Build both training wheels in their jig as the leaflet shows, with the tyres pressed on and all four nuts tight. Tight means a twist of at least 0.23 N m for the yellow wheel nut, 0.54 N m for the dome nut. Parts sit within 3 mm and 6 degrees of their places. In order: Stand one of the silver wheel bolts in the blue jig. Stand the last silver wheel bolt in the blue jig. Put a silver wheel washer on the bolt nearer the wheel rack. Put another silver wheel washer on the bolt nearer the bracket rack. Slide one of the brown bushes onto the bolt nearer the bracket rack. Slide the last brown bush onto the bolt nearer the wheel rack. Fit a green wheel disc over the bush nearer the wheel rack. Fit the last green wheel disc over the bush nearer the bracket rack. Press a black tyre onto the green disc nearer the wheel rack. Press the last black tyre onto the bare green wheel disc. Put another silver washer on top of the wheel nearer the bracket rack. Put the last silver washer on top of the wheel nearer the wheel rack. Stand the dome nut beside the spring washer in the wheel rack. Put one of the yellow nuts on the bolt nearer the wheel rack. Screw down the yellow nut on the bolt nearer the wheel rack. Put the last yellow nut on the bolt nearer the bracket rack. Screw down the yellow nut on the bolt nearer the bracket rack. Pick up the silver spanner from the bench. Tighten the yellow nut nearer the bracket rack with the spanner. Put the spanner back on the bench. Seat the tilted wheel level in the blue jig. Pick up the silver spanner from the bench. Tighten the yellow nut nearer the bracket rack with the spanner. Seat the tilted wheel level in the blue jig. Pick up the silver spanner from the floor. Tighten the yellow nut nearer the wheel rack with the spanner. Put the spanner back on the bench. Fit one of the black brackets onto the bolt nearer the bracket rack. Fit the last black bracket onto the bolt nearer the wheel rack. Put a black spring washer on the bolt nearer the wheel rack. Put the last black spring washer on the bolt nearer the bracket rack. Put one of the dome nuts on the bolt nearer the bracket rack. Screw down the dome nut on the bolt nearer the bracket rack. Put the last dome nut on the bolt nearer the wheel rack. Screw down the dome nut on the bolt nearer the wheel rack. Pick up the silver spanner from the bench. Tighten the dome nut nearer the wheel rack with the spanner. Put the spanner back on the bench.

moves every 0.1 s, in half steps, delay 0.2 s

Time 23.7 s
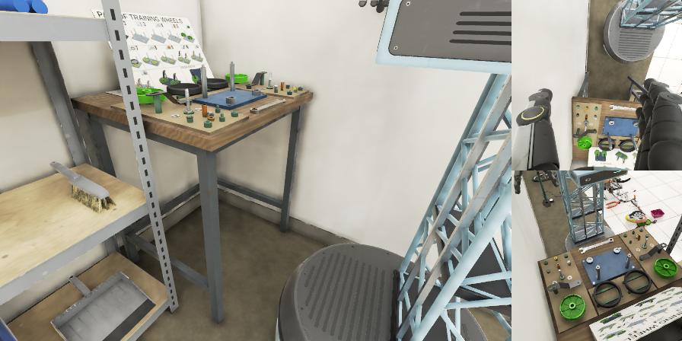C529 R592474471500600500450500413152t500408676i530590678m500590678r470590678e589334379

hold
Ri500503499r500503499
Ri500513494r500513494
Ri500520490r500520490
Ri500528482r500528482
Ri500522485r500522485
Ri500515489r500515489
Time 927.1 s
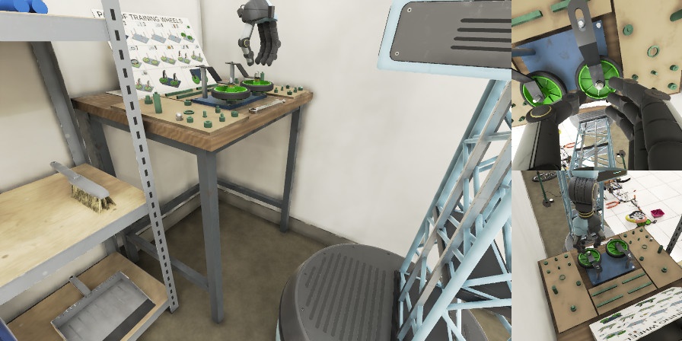C529 R504517487500600500577500564036t500470676i530528678m500529678r470528678e530361416

Rt500497501i500505502m500502501r500505502
Rt500482505i500521504m500517504r500521504
Rt500459506i500558501m500534504r500558500
Rt500445500i500581484m500551500r500581484
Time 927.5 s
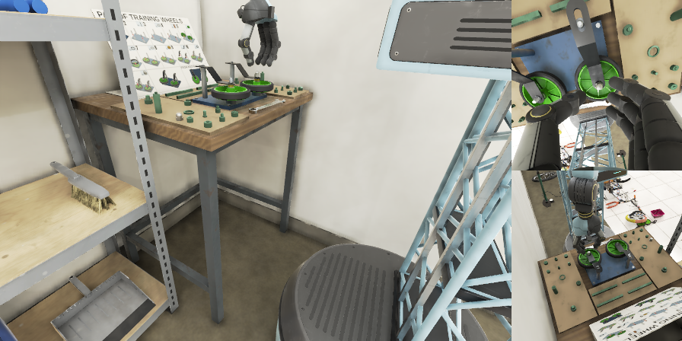C529 R504517487500600499577500564043t500466677i530534680m500533680r470534680e530361416

Rt500452496i500573476m500547496r500573476
Rt500473495
Rt500486495r500518487
Rt500494497i500506494r500507494
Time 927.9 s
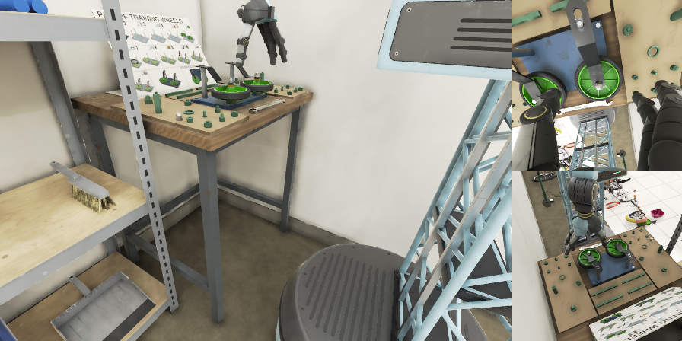C529 R504517487500600499577500564151t500413679i530618663m500587680r470618663e530361416

Ri500503497
R493498486t500501499m500497500
R482498466502500498500t500506499m500493499
R471496449t500509500m500490500
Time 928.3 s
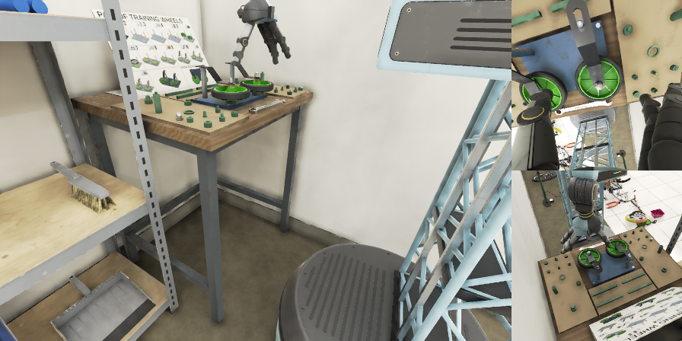C529 R504517487500600499577500564152t500408676i530621660m500590679r470624657e530360415

R469496443503502496500t500510499m500490499
R470496445t500510500m500490500
R471498443500502498500t500508500m500490500
R468496445500502498500t500507500m500489500
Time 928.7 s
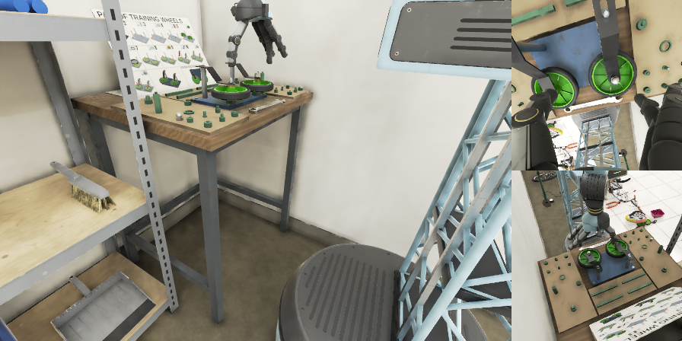C529 R498516476502600501578498563133t500420676i530621660m500577678r470625657e527358407

R468496445t500506500m500489500
R467496442503500496500t500506500m500489500
R469496443t500507500m500489500e493492462
R469496443500502498500t500508499m500489500
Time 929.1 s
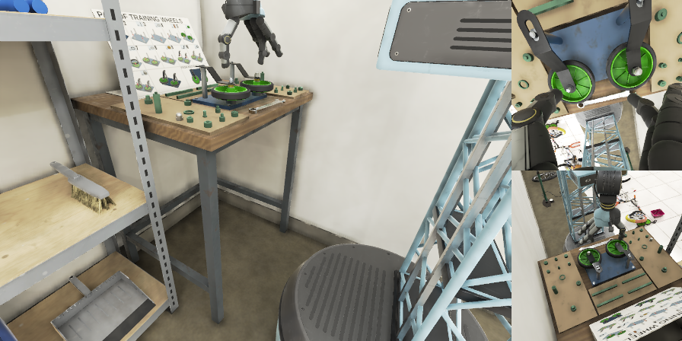C529 R492515465503600502578496562113t500428677i530621660m500564678r470625657e525357398

R470498445500502498500t500508499m500489500
R465500442500502498500t500508499m500488499
R458506436t500509500m500488494
R455510438t500509500m500488489
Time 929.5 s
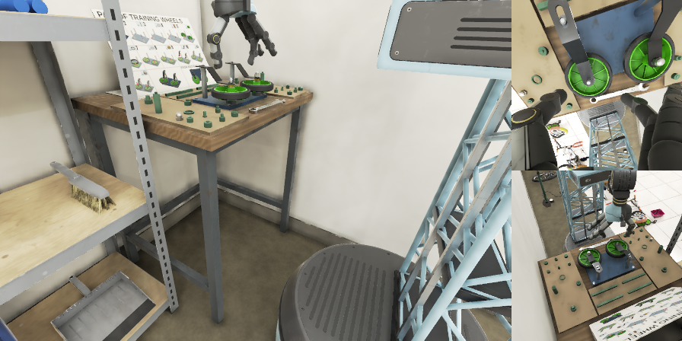C529 R486515453505600503579494561091t500436676i530621660m500551678r470625657e524356391

R453512438t500510500m500489485
R451512437t500510500m500490487
R451512437t500509498m500490492
R453512438t500510493m500490497
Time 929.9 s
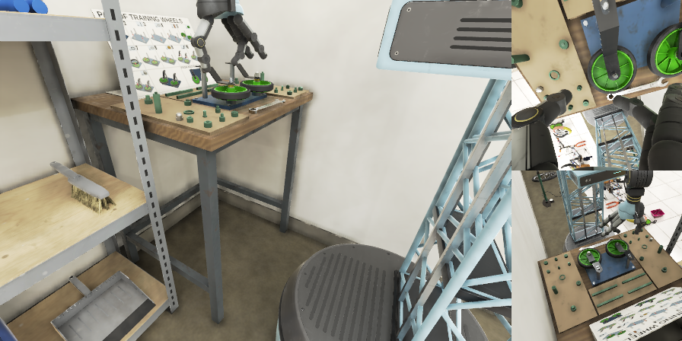C529 R476517440505600503579494561066t500446676i530621660m500535663r470625657e519357384

R453512438t500511488m500494499
R454514436t500511484m500495500
R453514438t500510488m500496500
R455522442t500509493
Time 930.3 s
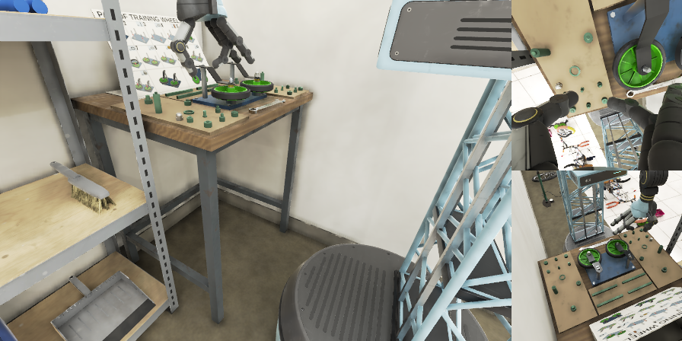C529 R467520427505600503579494561043t500460665i530621660m500526660r470625657e515359376

R455538448t500508498
R459556451t500507500
R457562452t500506500
R467552463t500503500m500499500
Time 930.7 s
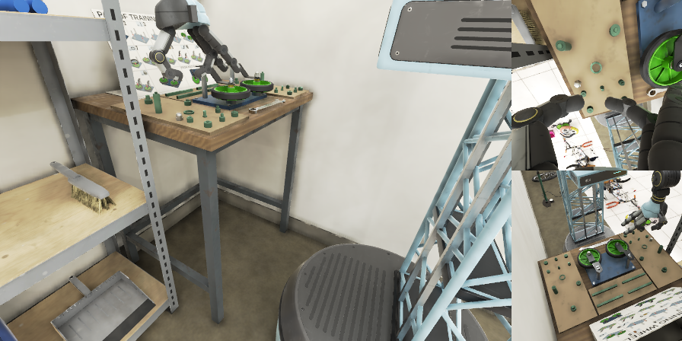C529 R458527416505600503579494561030t500470658i530621660m500523660r470625657e508365371

R482540480t500503499i500502498m500496498r500497503
R493528493t500502500i500504497m500501500r500501500
R498524498t500501500m500499500r500499500
R498524498t500501500m500502501r500501499
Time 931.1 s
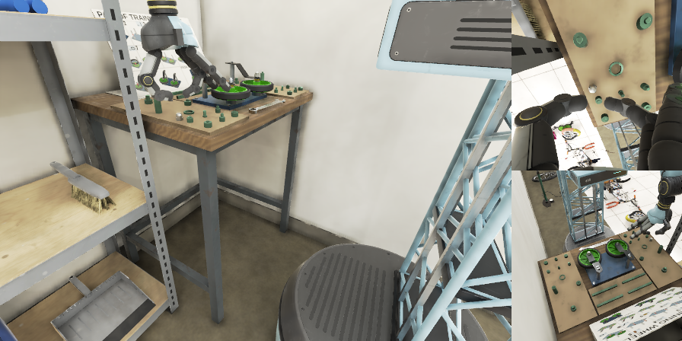C529 R453536410505600503579494561024t500473658i530621661m500521659r470624658e501371369

R498526498t500501500r500501499
R498520498r500503497
R500510498r500504497
R500502500
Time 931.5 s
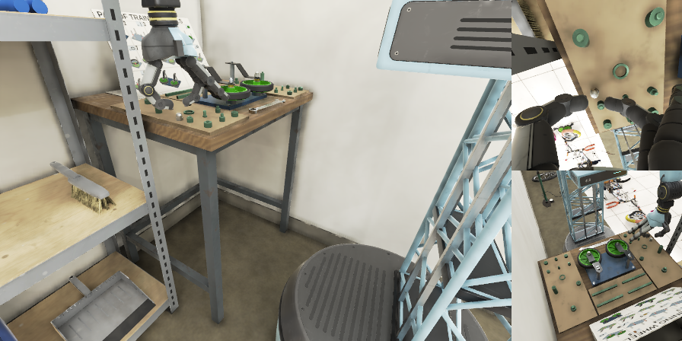C529 R452541410505600503579494561025t500474658i530624657m500523660r470622659e498374370

R502500502
Rr500501499
hold
hold
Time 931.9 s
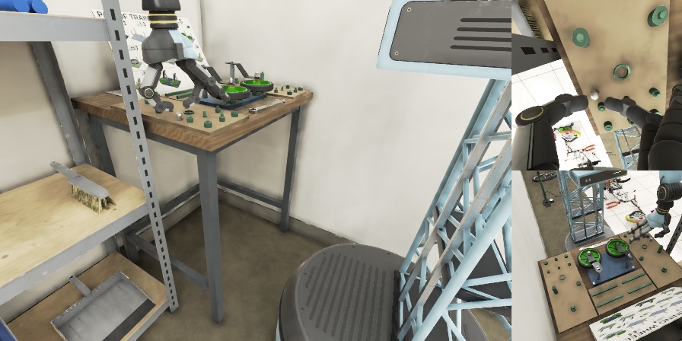C529 R453541410505600503579494561025t500475658i530625657m500523660r470625657e498374370

R500504500
R500510498
R500512498
R500512498
R500510498
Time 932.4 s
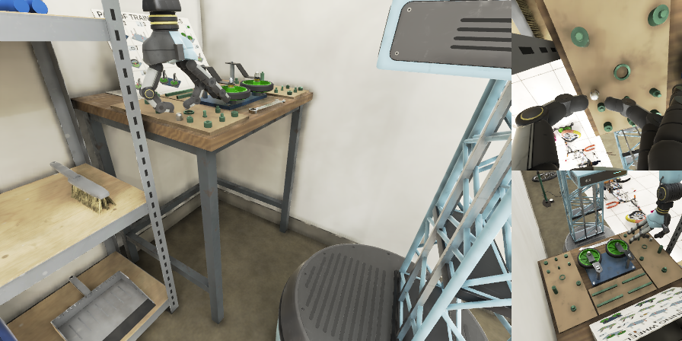C529 R453543410505600503579494561025t500475658i530625657m500523660r470625657e497375371

R500510498
R500510500
R500508500
R500506500
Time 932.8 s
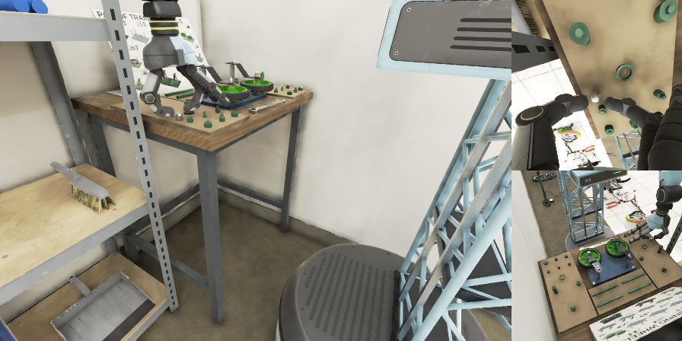C529 R453545409505600503579494561025t500475658i530625657m500523660r470625657e496376371

hold
hold
hold
hold
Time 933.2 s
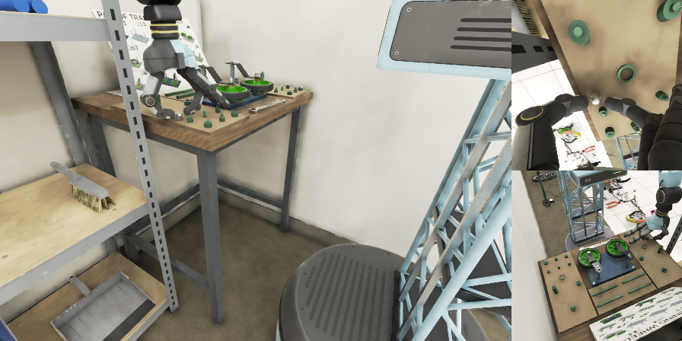C529 R453546409505600503579494561025t500475658i530625657m500523660r470625657e495377371

Rt500503500m500497500
Rt500505500m500495500
hold
Rt500504500m500495500
Rt500503500m500495500
Rt500503500m500495500
Rt500504500m500495500
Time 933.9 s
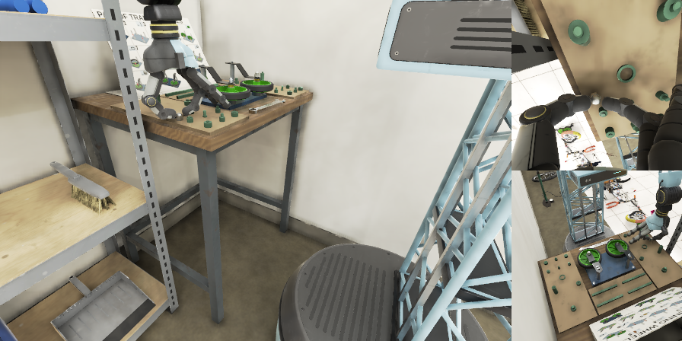C529 R453546409505600503579494561015t500479658i530625657m500517660r470625657e495377371

Rt500504500m500495500
Rt500500499m500499499
Rt500501498i500495504m500497497r500494505
Ri500493506r500493506
Rt500503499i500493506m500495498r500493506
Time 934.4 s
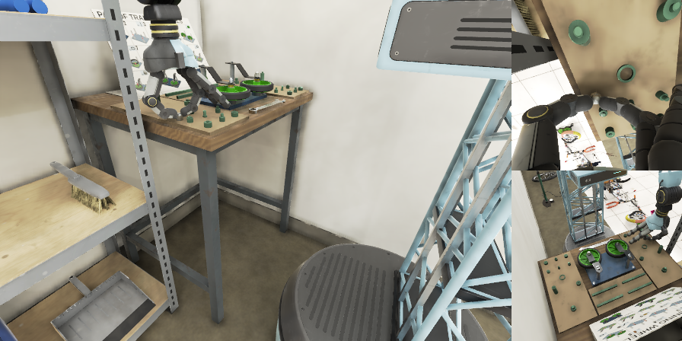C529 R453546409505600503579494561009t500481658i530625657m500514660r470625657e495377371

Ri500492506r500492506
Ri500492506r500492506
Ri500493505r500492505
Ri500493505r500493505
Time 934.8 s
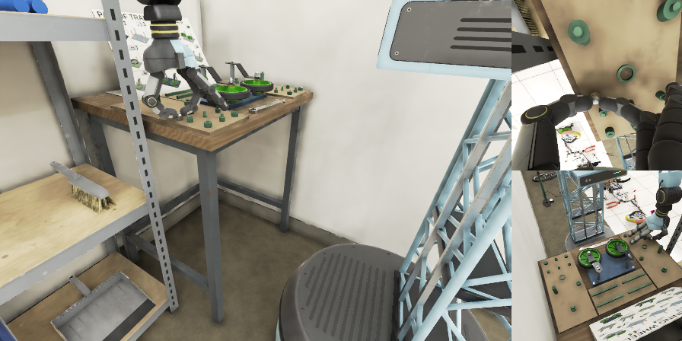C529 R453546409505600503579494561009t500481658i530616664m500513660r470616664e495377371

R500498500
R500494500r500496503
R500492500
R500492500r500499500
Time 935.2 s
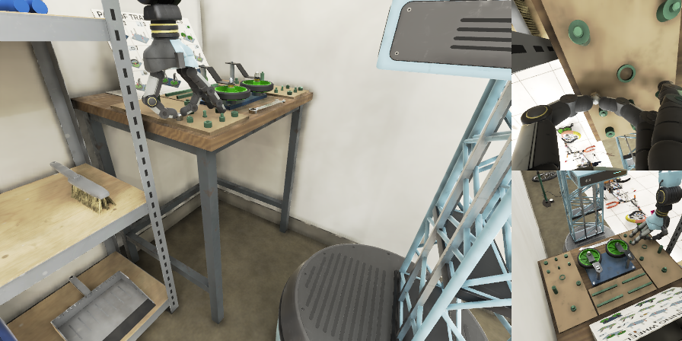C529 R453545409505600503579494561009t500481658i530608670m500513660r470608670e496377371

R500494500
R500494500
Rr500499500
hold
